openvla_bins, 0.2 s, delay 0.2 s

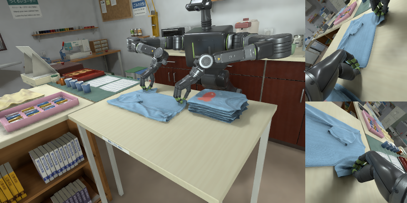R -26 -82 1157, 8 92 39, -95 19 -25, 3, tips 16 42 121, 21 59 124, 4 61 124, -12 60 122, -28 61 109. L 155 -9 945, 7 91 41, 100 -7 -2, 0, tips 16 -44 121, 21 -58 124, 4 -59 124, -12 -58 122, -28 -60 109. Base. Camera 404, -11 -91 -40

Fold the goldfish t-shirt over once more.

128 128 128 128 128 128 0 128 130 127 128 126 128 128 126 128 128 126 128 128 126 128 128 128 128 128 128 128 0 129 127 128 128 130 128 128 129 128 128 130 128 128 130 128 128 128 128
